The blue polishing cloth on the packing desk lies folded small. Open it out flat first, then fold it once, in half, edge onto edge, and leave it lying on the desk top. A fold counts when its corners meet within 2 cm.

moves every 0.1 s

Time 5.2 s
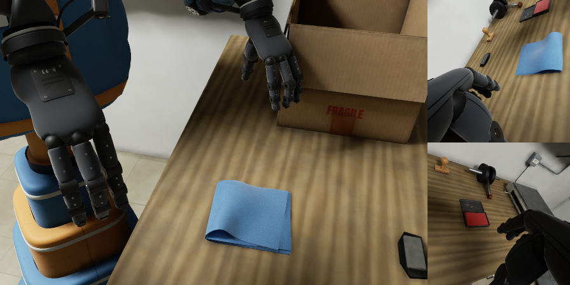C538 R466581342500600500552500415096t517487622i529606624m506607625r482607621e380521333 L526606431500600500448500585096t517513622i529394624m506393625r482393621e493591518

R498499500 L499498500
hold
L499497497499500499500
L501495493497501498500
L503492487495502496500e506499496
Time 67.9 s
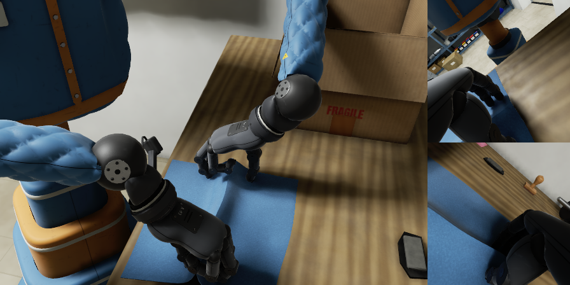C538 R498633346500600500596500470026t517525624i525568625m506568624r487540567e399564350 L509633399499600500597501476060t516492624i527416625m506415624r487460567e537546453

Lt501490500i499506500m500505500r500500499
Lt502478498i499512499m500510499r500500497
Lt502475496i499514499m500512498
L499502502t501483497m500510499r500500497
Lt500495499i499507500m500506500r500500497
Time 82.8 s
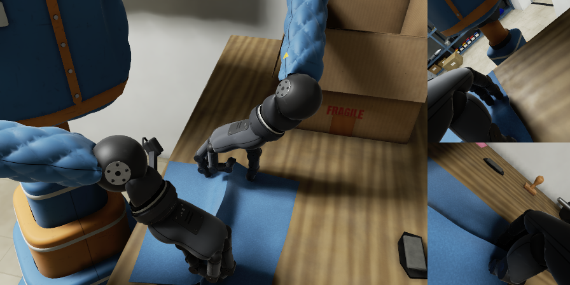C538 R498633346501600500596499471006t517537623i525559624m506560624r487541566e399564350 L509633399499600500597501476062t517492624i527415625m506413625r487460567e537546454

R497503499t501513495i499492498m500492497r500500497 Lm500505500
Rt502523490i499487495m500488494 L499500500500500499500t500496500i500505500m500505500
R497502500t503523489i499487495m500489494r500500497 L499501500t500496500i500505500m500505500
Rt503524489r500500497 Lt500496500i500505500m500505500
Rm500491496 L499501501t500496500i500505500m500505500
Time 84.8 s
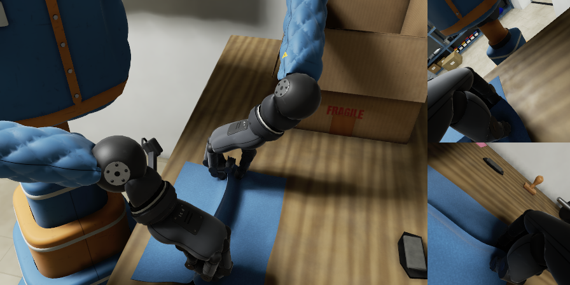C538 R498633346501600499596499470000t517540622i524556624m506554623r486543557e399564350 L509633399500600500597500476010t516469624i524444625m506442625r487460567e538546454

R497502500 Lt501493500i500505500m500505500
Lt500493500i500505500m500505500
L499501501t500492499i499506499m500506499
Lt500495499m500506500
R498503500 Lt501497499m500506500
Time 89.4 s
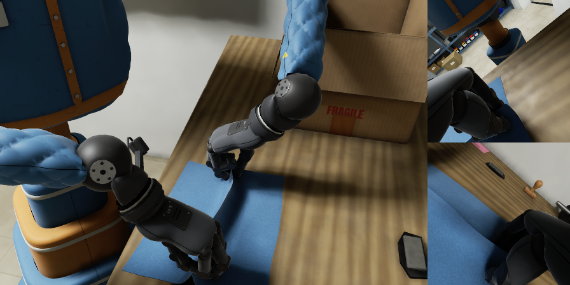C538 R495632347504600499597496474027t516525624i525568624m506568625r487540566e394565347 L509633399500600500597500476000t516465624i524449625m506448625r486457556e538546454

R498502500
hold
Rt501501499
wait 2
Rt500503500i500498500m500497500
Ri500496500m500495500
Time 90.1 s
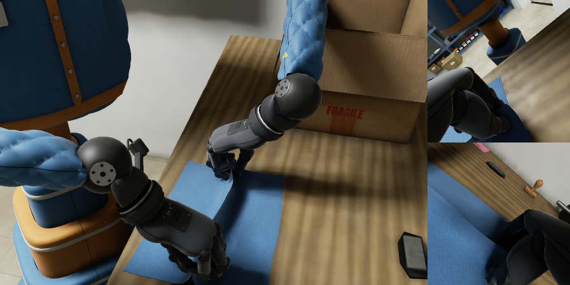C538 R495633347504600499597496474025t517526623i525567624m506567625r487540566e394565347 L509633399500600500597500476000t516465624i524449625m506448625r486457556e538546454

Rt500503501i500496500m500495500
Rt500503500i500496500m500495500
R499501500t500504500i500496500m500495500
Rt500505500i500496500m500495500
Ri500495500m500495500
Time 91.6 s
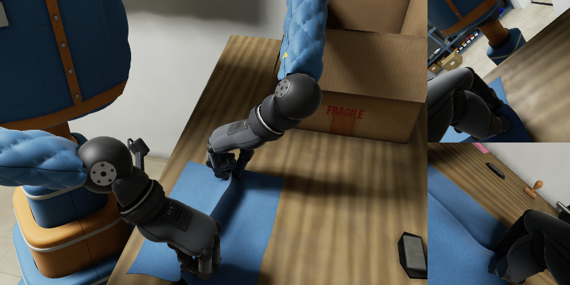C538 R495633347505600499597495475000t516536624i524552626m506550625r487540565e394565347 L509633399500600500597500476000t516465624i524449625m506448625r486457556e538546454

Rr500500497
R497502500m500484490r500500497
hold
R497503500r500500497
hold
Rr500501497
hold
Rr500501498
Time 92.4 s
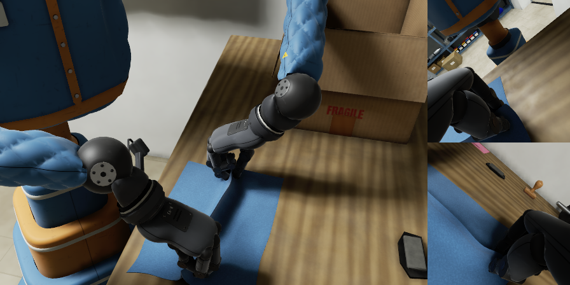C538 R495633347505600499597495475000t516537624i524552625m506550625r487541558e394565347 L509633399500600500597500476000t516465624i524449625m506448625r486457556e538546454

R497500500r500501498 L499499501
R497489500500500502500 L498488501500501500500
R497476500500500503500r500501499 L498474501501502500500
R496467500500500503500 L495466502
R492465502501500502500 L491465503500501500500
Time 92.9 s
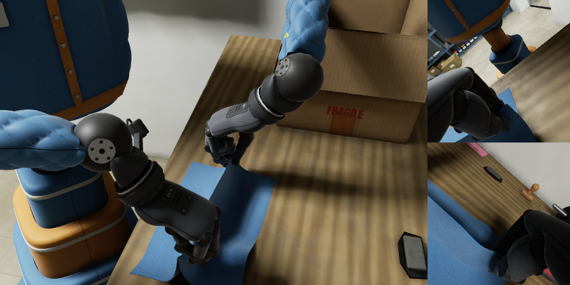C538 R494623347501600499597499474000t516537624i524552625m506550625r486543556e394560344 L508622399500600500597500475000t516464624i524449625m506448625r486457556e539542456

R489464502501500501500 L488465504
R486464502 L485465504
R482469504 L481469505500499500500
R478475505500499501500 L477474506
R471484507 L471484508501499500500
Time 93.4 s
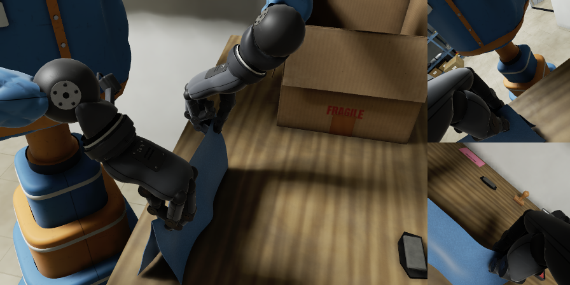C538 R485607349500600500597500475000t516537624i524552625m506550625r486543556e387551337 L499606402500600500597500475000t516464624i524449625m506448625r486457556e540535461

R465492508500499500500 L464493509
R461498508 L460498510e499497493
R460500509 L460499510500499500500
R461501509 L461500510
R464501508 L464501509
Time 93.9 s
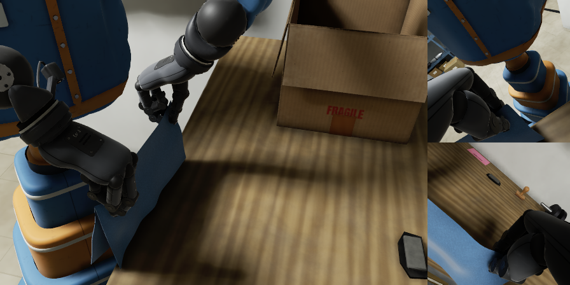C538 R465606354500600500597500476000t516537624i524552625m506550625r486543556e370551331 L478606407500600500597500476000t516464624i524449625m506448625r486457556e540533458

R471501507 L471501508
R479501505500499501500 L479500506
R488501503 L488499504
R496500501
R499499500500500500500
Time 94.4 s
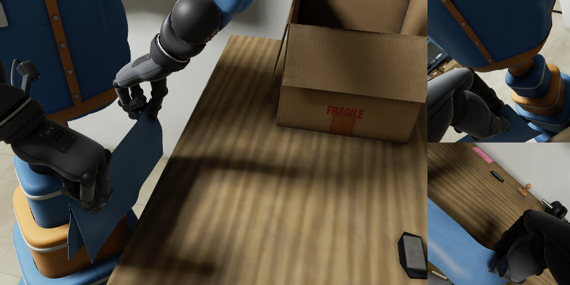C538 R457606356499600500597501476000t516537624i524552625m506550625r486543556e362551330 L471606409500600500597500476000t516464625i524449625m506448625r486457556e539534454

hold
hold
hold
hold
hold
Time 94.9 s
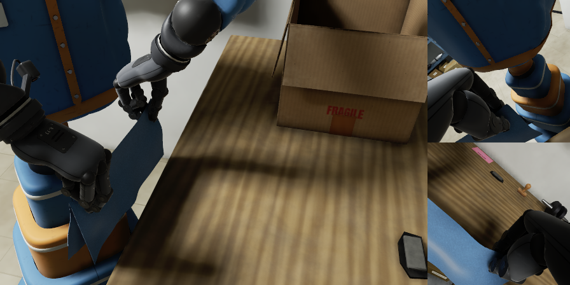C538 R457606356500600500597500476000t516537624i524552625m506550625r486543556e362551330 L471606409500600500597500476000t516464625i524449625m506448625r486457556e539534454

hold
hold
hold
hold
hold
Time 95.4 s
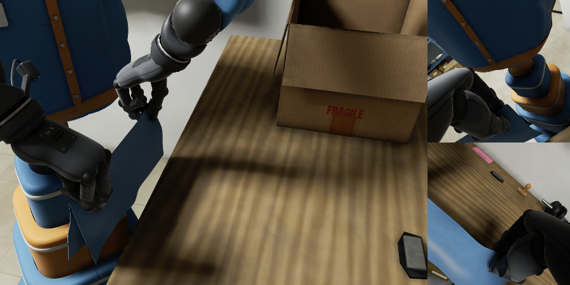C538 R457606356500600500597500476000t516537624i524552625m506550625r486543556e362551330 L471606409500600500597500476000t516464625i524449625m506448625r486457556e539534454

hold
hold
hold
hold
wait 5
R499510500 L499512501
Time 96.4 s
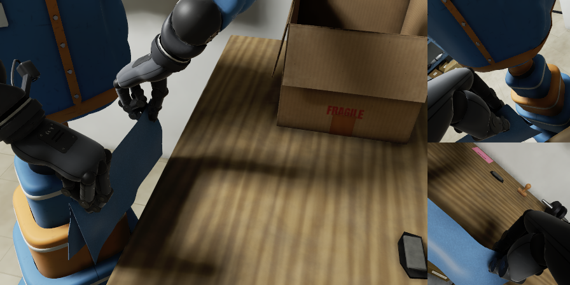C538 R457606356500600500597500476000t516537624i524552625m506550625r486543556e362551330 L471606409500600500597500476000t516464625i524449625m506448625r486457556e539534454

R500521499 L500523501
R503525499500500499500 L502527500
R507523498 L506525499
R512521497 L511522499
R517519496 L517520497
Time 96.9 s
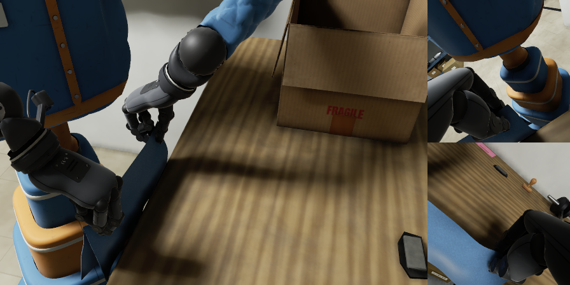C538 R461619355500600500597500476000t516537624i524552625m506550625r486543556e365558333 L473619408500600501597500476000t516464625i524449625m506448625r486457556e538541453

R519517495500500500500 L521518496
R521515495500500501500 L522516496500500501500
R523512494501500502500 L523512496500500503500
R525509494501500503500 L525509495501500504500
R526506493501500504500 L527507494501500504500
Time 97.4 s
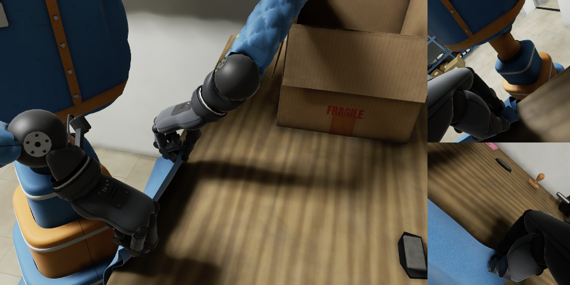C538 R473627352497600502597504476000t516537624i524552625m506550625r486543556e377561337 L486627405496600501597505476000t516465625i524449625m506448625r486457556e538545455

R527505493501500505500 L527507494501500504500
R527503493500500506500 L527504494501499505500
R527501493501500506500 L527502495502500506500
R527500493501500505500 L526501495501500506500
R525499493501500505500 L524501495501500505500
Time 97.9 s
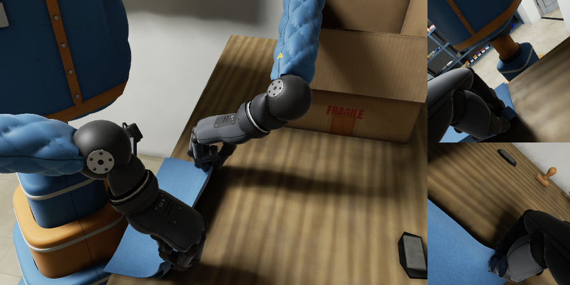C538 R488630348485599504596515476000t516537624i524552625m506550625r486543556e396558345 L501630401484599504596516477000t516465625i524449625m506449624r486457556e537549455

R519499495501500505500 L520500495502500504500
R513498497500500503500 L514499497501500503500
R506498498 L506499499
R500498499500500500500 L500499500500500500500
hold
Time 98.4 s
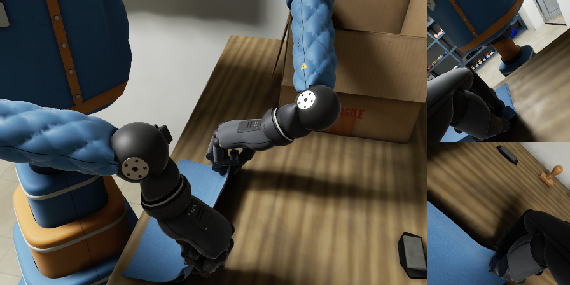C538 R495630346480598505595521477000t516537624i524552625m506550625r486543556e406557353 L508630400479598505595521477000t516465625i524449625m506449624r486457556e536551453

hold
Rt505532485 Lt505465484m500514492
Rt503521491i499491496m500494494r500499502 Lt503476490i499508497m500505496r500501503
Rt501499498i501509500m500512499r500499505 L499498501t501499497i501490500m500489499r500501505
Rt501482500i502520499m500520500r500498509 Lt500515499i502478500m500479500r500503507
Rt500478500i502519499m500524500r500499508 Lt501519500i502477500r500502507
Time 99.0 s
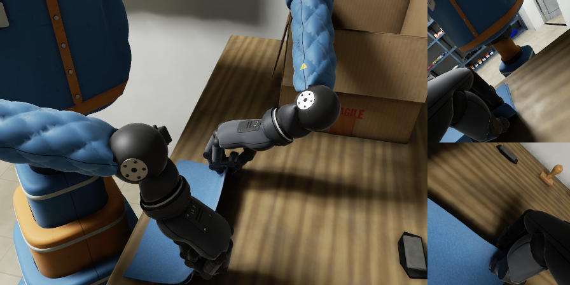C538 R495630346480598505595521477008t517535622i525560625m506560624r487541561e406558353 L508630400479598505595521477009t517465623i525441625m506439623r487459561e536551453

R499498502t500482501i501515499m500516500 Lt500517501i502483499m500485501r500500506
Rt500493500r500500502 Lt500507500i501493499r500499504
Li500499500m500497501
hold
hold
Lm500501500
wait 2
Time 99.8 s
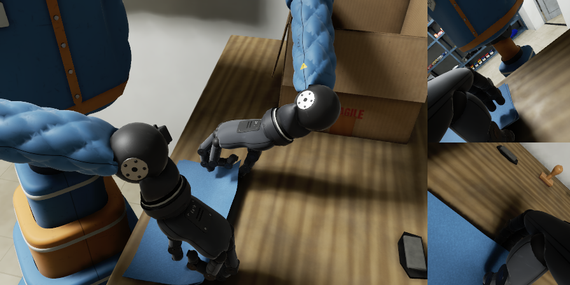C538 R495630346480598505595521477041t517518623i526575624m506576624r487541566e406557353 L508630400479598505595521477040t517482624i526425625m506425625r487459567e536551453

hold
R499487500 L500487500
R500476500 L501476500
R500471500 L501472500e504484503
R499472500 L500472500
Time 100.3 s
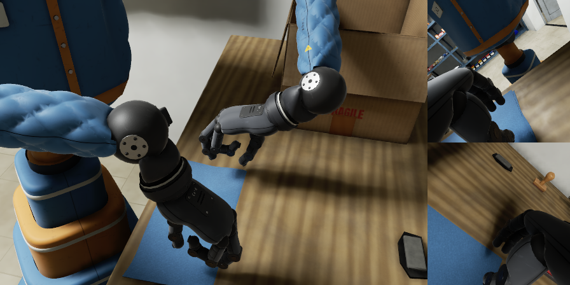C538 R496620346480598505595520477041t517518623i526575624m506576624r487541566e406553350 L509621400480598505595521477040t517482624i526425625m506425625r487459567e538546454

R494471498499501498500 L499471501498500498500
R488469496499503496500 L497470503496500496500
R480466494498505494500e472489477 L494468506494499495500
R474465492498507492500 L491468507492499494500
R472466492498508492500 L491468507491499493500
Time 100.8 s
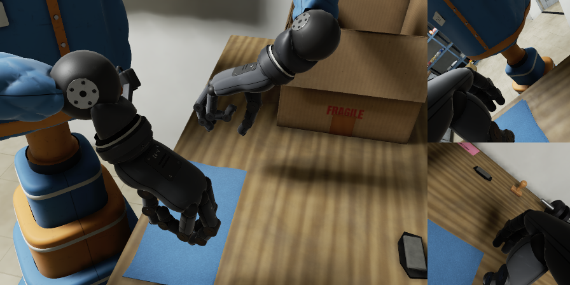C538 R487603343491600503594509468041t517518623i526575624m506576624r487541566e393546339 L507605401489599494597510476040t517482624i526425625m506425625r487459567e541537465

R473468492497507493500 L491470507491499493500
R478472494498505494500 L493475506493500495500
R483479496499504495500 L495480504495500496500
R490488497 L497488502497500498500
R496496499500501499500
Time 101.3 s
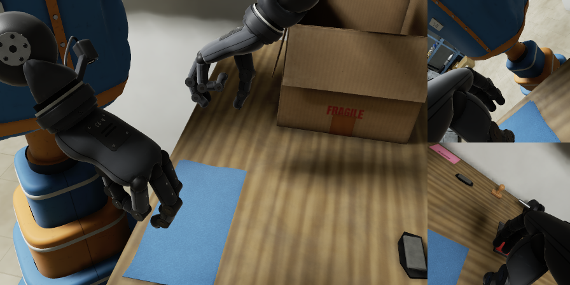C538 R479592340500600500592500460041t517518623i526575624m506576624r487541566e379541332 L505595403496599483597500476040t517482624i526425625m506425625r487459567e541532474

hold
hold
L498499501
hold
hold
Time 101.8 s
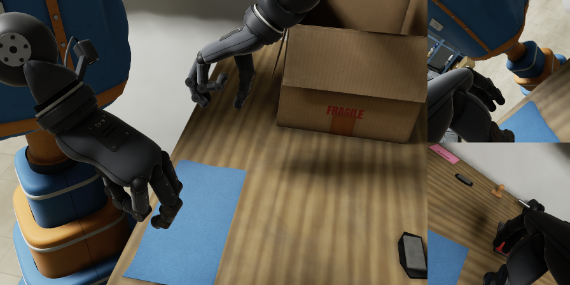C538 R479592340500600500592500460041t517518623i526575624m506576624r487541566e379541332 L505595403496599483597500476040t517482624i526425625m506425625r487459567e541532474

hold
hold
hold
hold
hold
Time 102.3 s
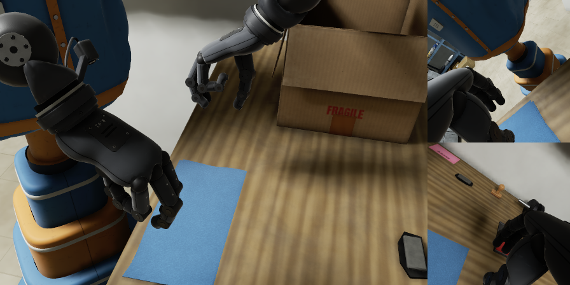C538 R479592340500600500592500460041t517518623i526575624m506576624r487541566e379541332 L505595403496599484597500476040t517482624i526425625m506425625r487459567e541532474

done
